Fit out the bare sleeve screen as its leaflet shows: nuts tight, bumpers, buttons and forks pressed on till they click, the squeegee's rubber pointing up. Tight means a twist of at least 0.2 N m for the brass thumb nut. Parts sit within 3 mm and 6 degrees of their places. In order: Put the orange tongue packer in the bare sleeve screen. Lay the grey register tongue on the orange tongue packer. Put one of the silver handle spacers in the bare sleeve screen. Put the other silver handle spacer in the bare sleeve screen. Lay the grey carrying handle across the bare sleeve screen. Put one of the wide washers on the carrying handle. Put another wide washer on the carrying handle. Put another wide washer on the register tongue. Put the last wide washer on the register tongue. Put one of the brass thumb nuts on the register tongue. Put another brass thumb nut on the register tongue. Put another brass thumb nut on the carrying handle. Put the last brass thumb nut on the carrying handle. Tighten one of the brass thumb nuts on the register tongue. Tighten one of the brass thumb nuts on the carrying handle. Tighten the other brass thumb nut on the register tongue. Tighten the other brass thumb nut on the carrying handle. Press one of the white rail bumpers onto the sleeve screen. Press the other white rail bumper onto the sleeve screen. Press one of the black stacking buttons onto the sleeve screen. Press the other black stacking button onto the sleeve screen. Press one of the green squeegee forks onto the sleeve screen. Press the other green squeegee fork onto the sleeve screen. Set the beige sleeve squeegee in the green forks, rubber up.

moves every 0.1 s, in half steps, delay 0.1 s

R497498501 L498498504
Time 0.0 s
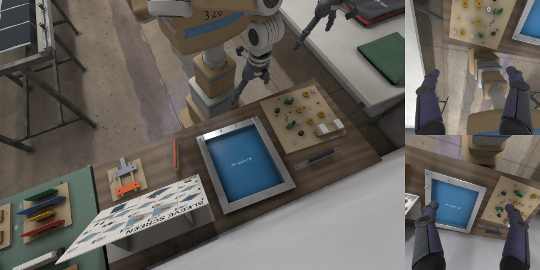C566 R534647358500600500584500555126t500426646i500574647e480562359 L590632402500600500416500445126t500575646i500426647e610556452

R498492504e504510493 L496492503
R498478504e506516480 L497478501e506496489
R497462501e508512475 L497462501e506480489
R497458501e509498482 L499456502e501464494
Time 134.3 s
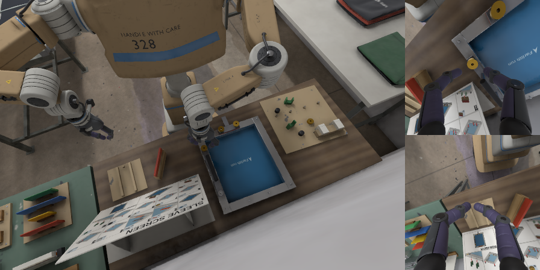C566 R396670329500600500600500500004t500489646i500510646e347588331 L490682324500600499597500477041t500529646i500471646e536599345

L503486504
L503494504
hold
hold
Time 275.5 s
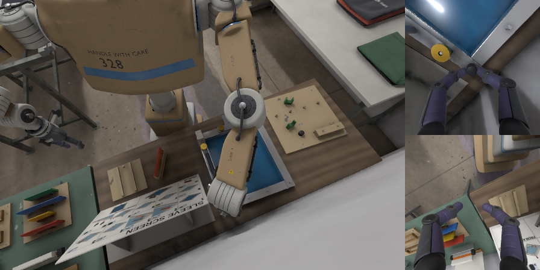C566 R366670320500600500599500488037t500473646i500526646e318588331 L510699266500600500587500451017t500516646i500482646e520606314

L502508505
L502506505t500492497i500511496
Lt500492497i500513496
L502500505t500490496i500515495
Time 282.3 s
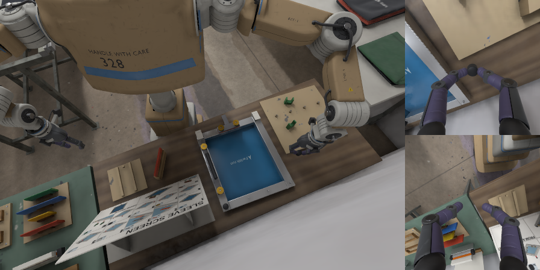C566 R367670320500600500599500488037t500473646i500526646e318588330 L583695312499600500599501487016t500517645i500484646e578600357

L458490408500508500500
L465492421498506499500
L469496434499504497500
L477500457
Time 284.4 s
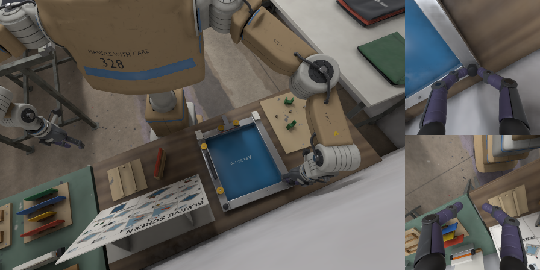C566 R367670320500600500599500488037t500473646i500526646e318588331 L573698288500600500598500481016t500517645i500484646e563605336

L498508504
L498508504
hold
hold
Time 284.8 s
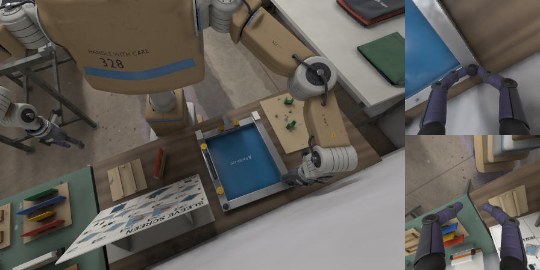C566 R367670320500600500599500488037t500473646i500526646e318588331 L573700288500600500598500481016t500517645i500484646e562606335

hold
L497498505
L497494505
L500494504
L498494504
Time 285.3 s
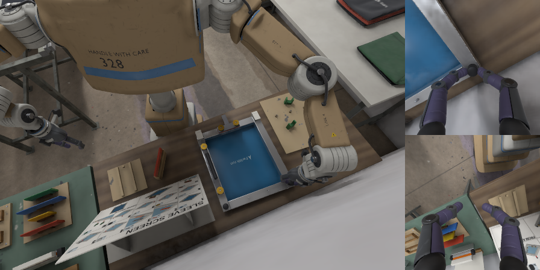C566 R367670320500600500599500488037t500473646i500526646e318588331 L573699288500600500598500481016t500517645i500484646e563606336

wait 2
Lt500489496i500516493
Lt500496499i500507498
Lt500501500i500499500
Lt500503500i500497500
L498494504t500504500i500496500
L499488506t500515500i500485500
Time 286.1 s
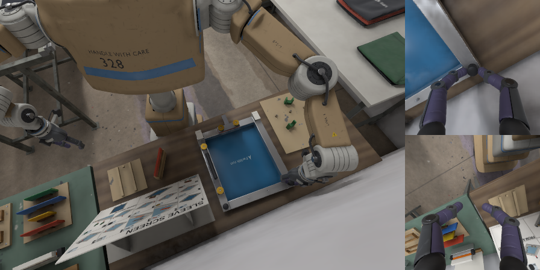C566 R367670320500600500599500488037t500473646i500526646e318588331 L573699288500600500598500481020t500519646i500482647e563606336

L499480511500498500500t500516500i500484500
L504478536500492500500t500512500
L511480566500484500500
L514484586500476500500
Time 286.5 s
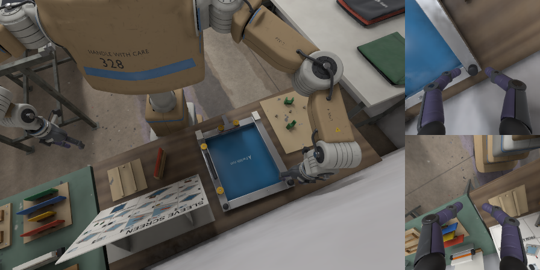C566 R367670320500600500599500488037t500473646i500526646e318588331 L574696292500600500599500483050t500534646i500468647e567604340

L516488594501470503500
L516492591501468503500
L514494586502466501500
L515494584502466501500
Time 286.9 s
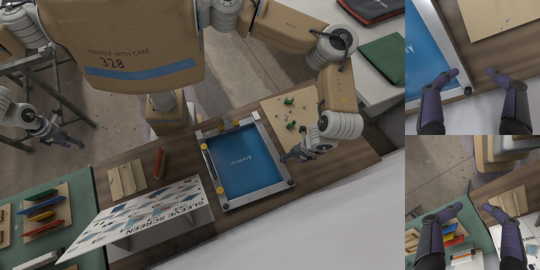C566 R367670320500600500599500488037t500473646i500526646e318588331 L578694312500600500600500507053t500535646i500465647e580600362

L515492584499466502500
L514492586499466502500
L515492589502466501500
L514494591502468501500
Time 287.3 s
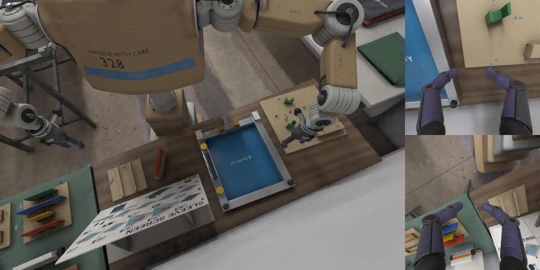C566 R367670320500600500599500488037t500473646i500526646e318588331 L581693330500600500595500532053t500535646i500465647e584594378

L515494593500470500500
L511496578500478500500
L511500562499484502500
L507506539499490502500
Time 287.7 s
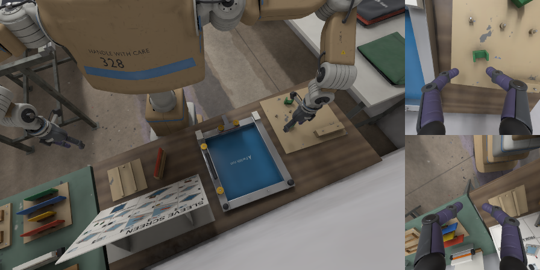C566 R367670320500600500599500488037t500473646i500526646e318588330 L585693348500600500586500550053t500535646i500465647e584587391

L501510519
hold
L497500501
hold
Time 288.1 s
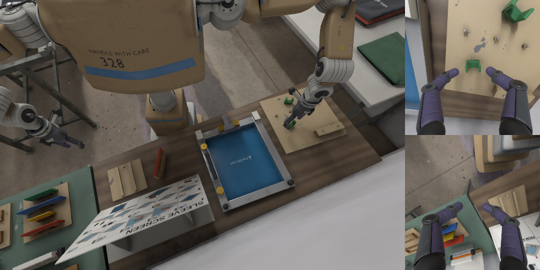C566 R367670320500600500599500488037t500473646i500526646e318588330 L585694352500600500585500553053t500535646i500465647e584586391

hold
L499510502t500497500i500503500
L499522502501500498500t500495500i500505500
L499528502
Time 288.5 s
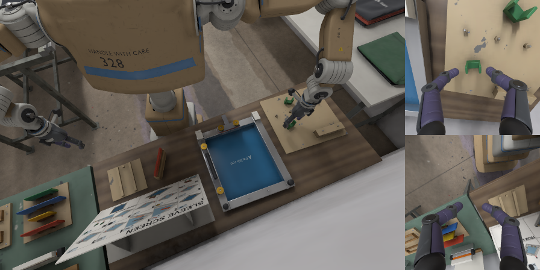C566 R367670320500600500599500488037t500473646i500526646e318588330 L585697352500600500585500553051t500533646i500466647e584587391

L500530500t500495500i500505500
L500524500t500495500i500505500
L498516504t500495500i500505500
L498506504t500495500i500505500
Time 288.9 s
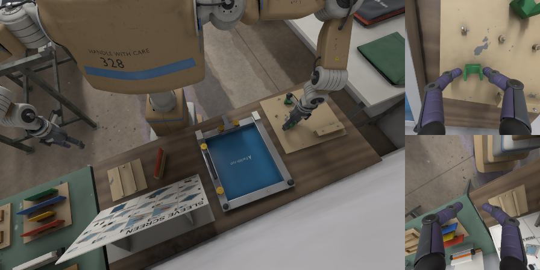C566 R367670320500600500599500488037t500473646i500526646e318588330 L586703352500600501585500553037t500526646i500473647e584591387

Lt500495500i500505500
L497496501t500495500i500505500
Lt500498500i500505500
Lt500495498i500509497
Lt500488495i500519493
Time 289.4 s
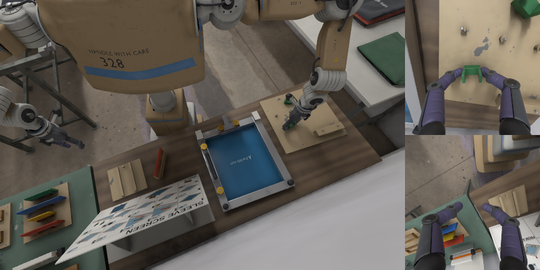C566 R367670320500600500599500488037t500473646i500526646e318588330 L586703351500600500585500553030t500523646i500476647e584591387

L497484501t500482493i500526489
L496472495500502500500i500524490
L484468474500514500500i500525490
L470472446500530500500
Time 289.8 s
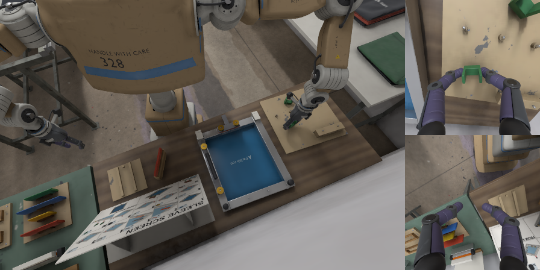C566 R367670320500600500599500488037t500473646i500526646e318588330 L584699349500600500587500549027t500521645i500478646e584590387

L456476416500552500500
L449482399500570500500
L444486392500584500500
L443488394500590500500
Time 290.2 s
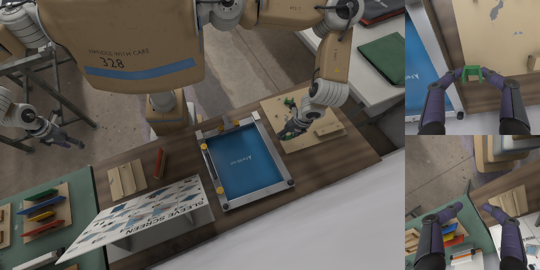C566 R367670320500600500599500488037t500473646i500526646e318588330 L576696331500600500599500511027t500521645i500478646e584595378

L446488395500594500500
L446488395500596500500e461520394
L444490396500594500500e450514393
L444488394498590499500e442504395
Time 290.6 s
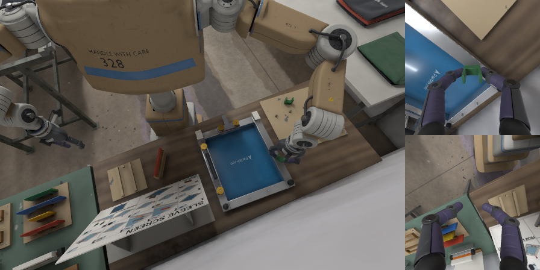C566 R367670320500600500599500488037t500473646i500526646e318588330 L563694305499600501578501437027t500521645i500478646e575603352

L446490400498580499500e434494398
L455492409497564496500
L464496431499544497500
L473500452498528499500
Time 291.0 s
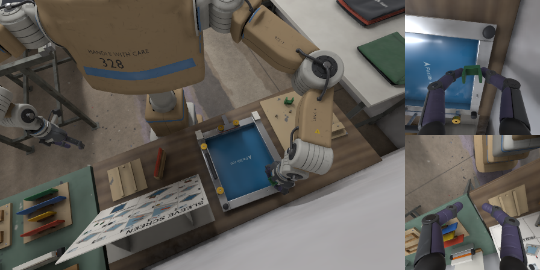C566 R367670320500600500599500488037t500473646i500526646e318588330 L554693287500600501541501409027t500521645i500478646e564602336

L483504471498516499500
L494510490498506499500
L497508501
hold
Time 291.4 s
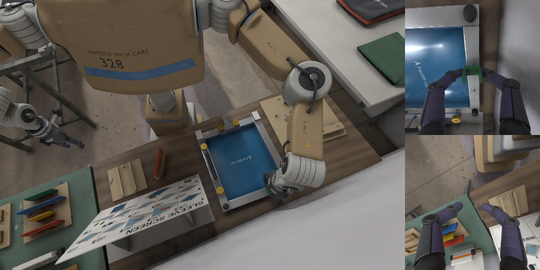C566 R367670320500600500599500488037t500473646i500526646e318588331 L551695281500600500532500405027t500521645i500478646e556603329

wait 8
L500498504
hold
hold
hold
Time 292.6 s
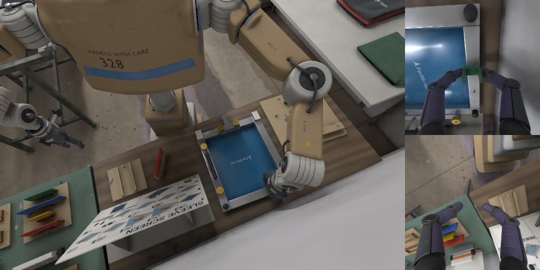C566 R367670320500600500599500488037t500473646i500526646e318588331 L551695281500600500532500405027t500521645i500478646e557603330

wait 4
L501498503
L504500502
L504504502
L501506503
L499508502
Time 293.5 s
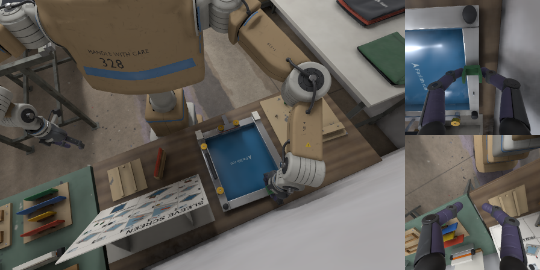C566 R367670320500600500599500488037t500473646i500526646e318588331 L551696281500600500532500405027t500521645i500478646e556604329

L499510502
L498508504
L498508504
L500508504
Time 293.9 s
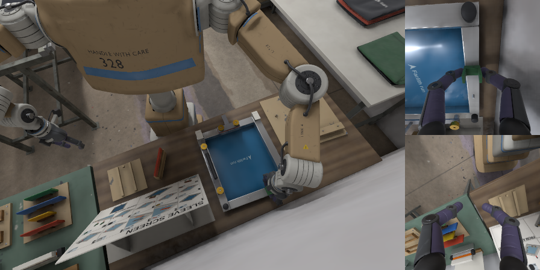C566 R367670320500600500599500488037t500473646i500526646e318588331 L551699281500600500532500405027t500521645i500478646e555605329

L500506504
hold
L501500503
L501496503
L500494504
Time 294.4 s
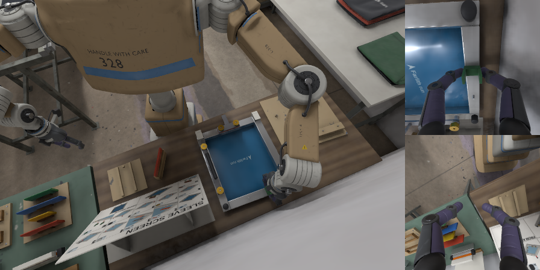C566 R367670320500600500599500488037t500473646i500526646e318588331 L551699281500600500532500405027t500521645i500478646e555605329

L500492504
hold
hold
Lt500486495i500520492
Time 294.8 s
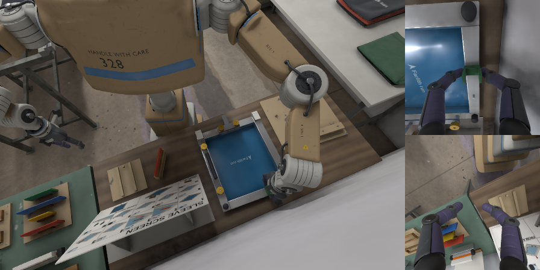C566 R367670320500600500599500488037t500473646i500526646e318588331 L551699281500600500532500405028t500522646i500478646e556605329

Lt500495499i500508498
Lt500501500i500499500
Lt500503500i500497500
L499494502t500504500i500495500
L499482502t500512500i500488500
L498468504i500490500
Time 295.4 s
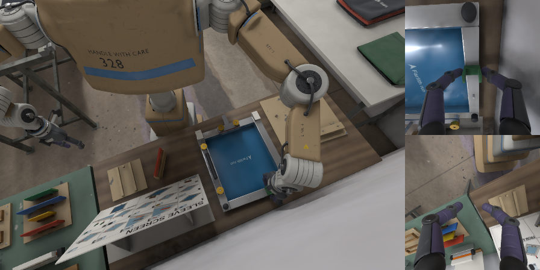C566 R367670320500600500599500488037t500473646i500526646e318588331 L551698281500600500532500405035t500525646i500474646e556605329

L495462509t500508500i500493500
L492462516
L484466526
L477468535
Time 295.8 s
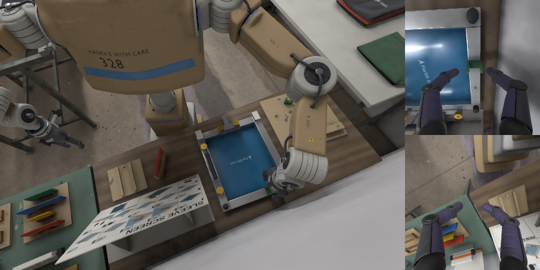C566 R367670320500600500599500488037t500473646i500526646e318588331 L550690283500600500532500405053t500535646i500466646e559602331

L470474545
L469480551
L473486543
L483492529
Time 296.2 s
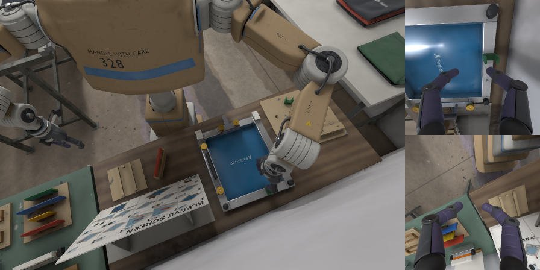C566 R367670320500600500599500488037t500473646i500526646e318588331 L544685293501600499532499405053t500535646i500466646e566600338

L490496515
hold
hold
hold
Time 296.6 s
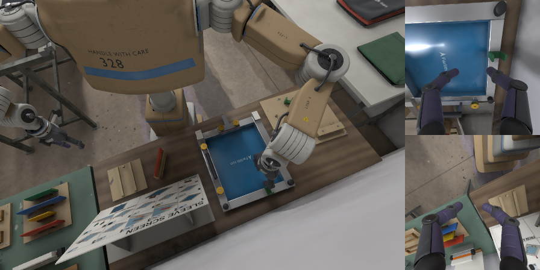C566 R367670320500600500599500488037t500473646i500526646e318588331 L542685294500600500532500405053t500535646i500466646e566600338

B500500504
B499500516
B498500529
B497500531
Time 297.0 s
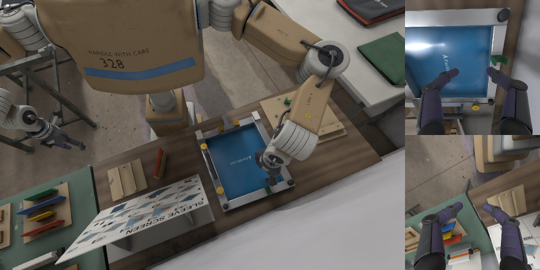C566 R370670317500600500600500492037t500473646i500526646e321588325 L547685299500600500536500407053t500535646i500466646e568600344

B498500522
L498496504
hold
hold
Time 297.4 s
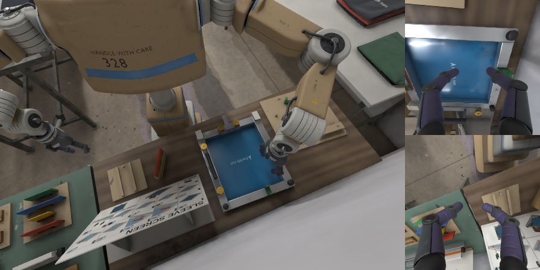C566 R373670315500600500600500496037t500473646i500526646e323588321 L550685304500600500540500408053t500535646i500466646e570600350

hold
hold
hold
hold
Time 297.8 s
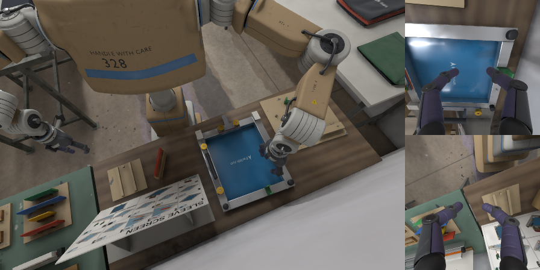C566 R373670315500600500600500496037t500473646i500526646e323588321 L550685304500600500540500408053t500535646i500466646e570600350

L500498504
L507498522500496500500
L518500543500490500500
L534502569500482500500
L544504588500474500500
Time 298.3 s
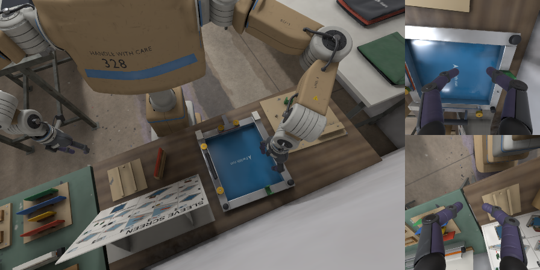C566 R373670315500600500600500496037t500473646i500526646e323588321 L553686310500600500545500410053t500535646i500466646e575600358

L545506596500468500500
L544506593500464500500
L541504587500462500500
L538502583502464501500
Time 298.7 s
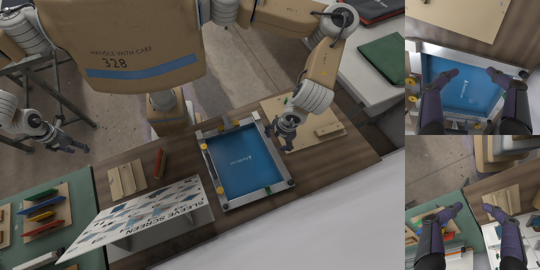C566 R373670315500600500600500496037t500473646i500526646e323588321 L563687330501600499565499424053t500535646i500466646e582597377

L538504583502464501500
L537504580500464500500
L537504580500462500500
L537504580499464502500
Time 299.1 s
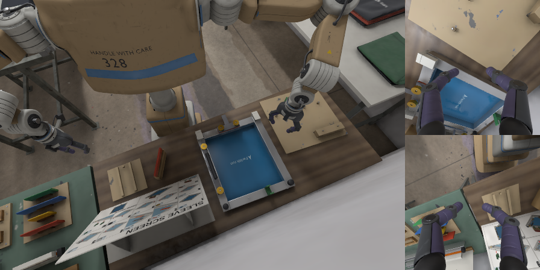C566 R373670315500600500600500496037t500473646i500526646e323588321 L571689348501600500584499445053t500535646i500466646e584592394

L539504586499464502500
L541502589500464500500
L544504593500464500500
L542506592500468500500
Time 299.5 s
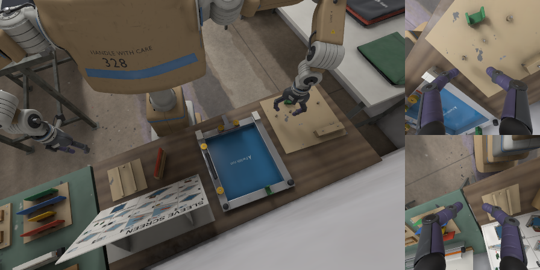C566 R373670315500600500600500496037t500473646i500526646e323588321 L580690366500600500595500470053t500535646i500466646e582584410

L536508582500476500500
L529510565500484500500
L518512539500490500500
L507510517
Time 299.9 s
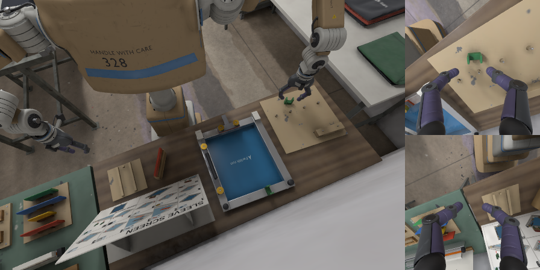C566 R373670315500600500600500496037t500473646i500526646e323588321 L588693382500600500599500486053t500535646i500466646e580580416

L499506506
hold
hold
hold
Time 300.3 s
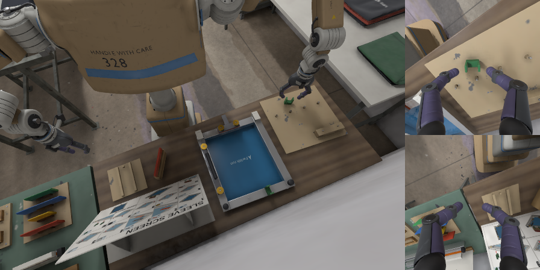C566 R373670315500600500600500496037t500473646i500526646e323588321 L589694383500600500599500487053t500535646i500466646e580581416

L497498501t500495500i500505500
L497510501
L497522501498498499500t500495500
L497528501t500495500i500505500
L496530503t500495500i500505500
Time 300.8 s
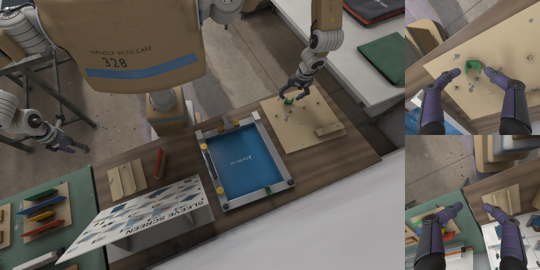C566 R373670315500600500600500496037t500473646i500526646e323588321 L589698383500600500599500488044t500530646i500470646e581583413

L498524504501498498500t500495500i500505500
L498516504t500495500i500505500
Lt500495500i500505500
L497500501t500495500i500505500
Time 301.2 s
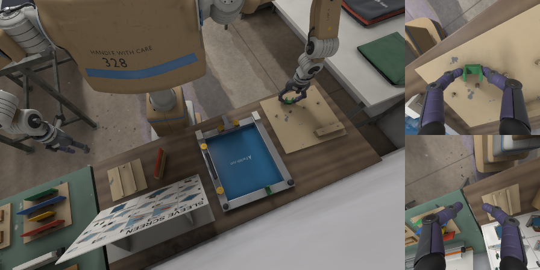C566 R373670315500600500600500496037t500473646i500526646e323588321 L588703383500600500599500489032t500524646i500475646e582585410

Lt500499500i500501500
Lt500493498i500510497
Lt500487495i500520493
L499494502t500483493i500526489
L499478502i500525490
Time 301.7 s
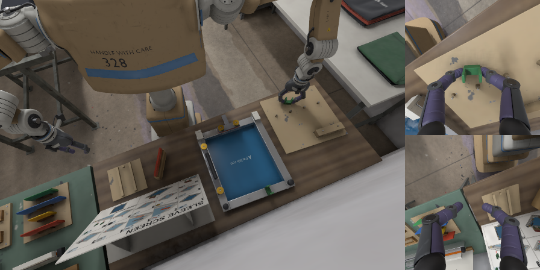C566 R373670315500600500600500496037t500473646i500526646e323588321 L588703383500600500599500489028t500522646i500477646e582585410

L496458500t500483494i500526490
L489444490500504500500
L483442473500506500500
L470452446500512500500
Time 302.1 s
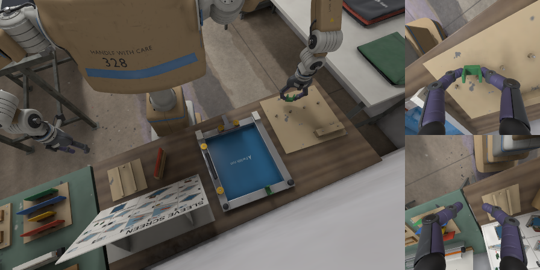C566 R373670315500600500600500496037t500473646i500526646e323588321 L587694381501600500599499487027t500521646i500478646e580581414

L458468424500518500500
L453482412502522501500
L450492409502524501500
L450496409500528500500
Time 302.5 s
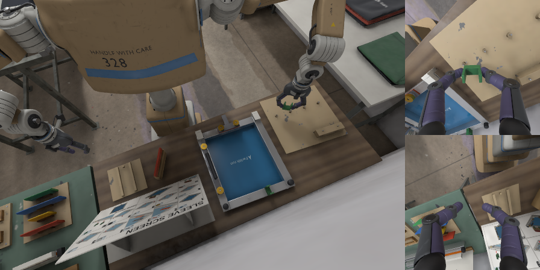C566 R373670315500600500600500496037t500473646i500526646e323588321 L578689362500600500596500471027t500521646i500478646e583586405

L449496408500530500500
L450498411500530500500
L450498411500532500500
L450496411500534500500
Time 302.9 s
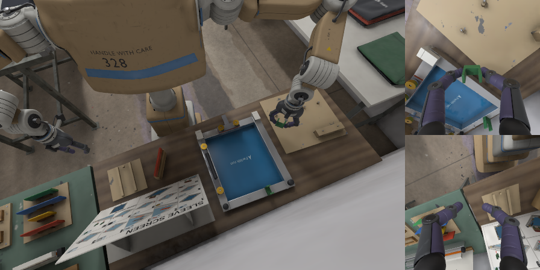C566 R373670315500600500600500496037t500473646i500526646e323588321 L567689342500600500586500450027t500521646i500478646e584596386

L449496408500534500500
L449498408500534500500
L450498409498534499500
L450496411498534499500
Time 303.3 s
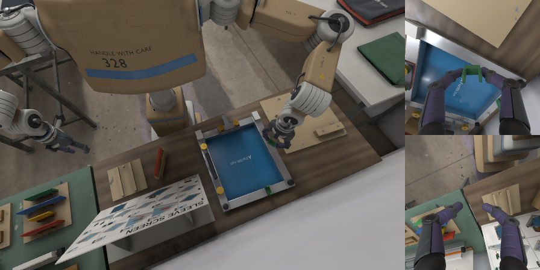C566 R373670315500600500600500496037t500473646i500526646e323588321 L556689321500600500570500429027t500521646i500478646e578604366

L450496411498532499500
L449496408498532499500
L450498409498530499500
L451498412498528499500
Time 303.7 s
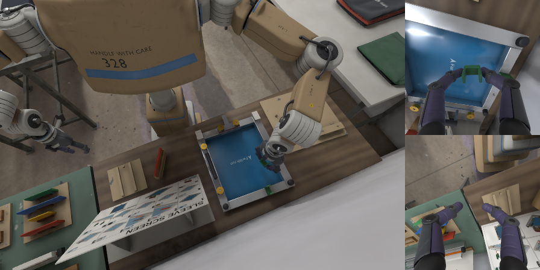C566 R373670315500600500600500496037t500473646i500526646e323588321 L545689301499600500552501414027t500521646i500478646e566606346

L451498412499526497500
L450500409498522499500
L455504418498518499500
L464510434498514499500
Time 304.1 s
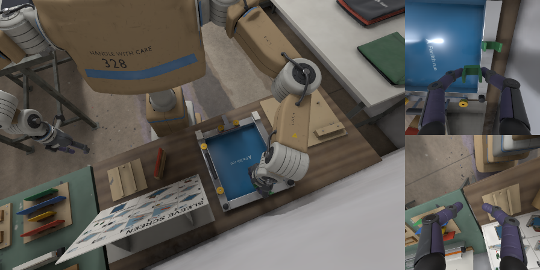C566 R373670315500600500600500496037t500473646i500526646e323588321 L535690281499600501536501407027t500521646i500478646e546605329

L476516456496510498500
L489520478
L499520497
L503512504
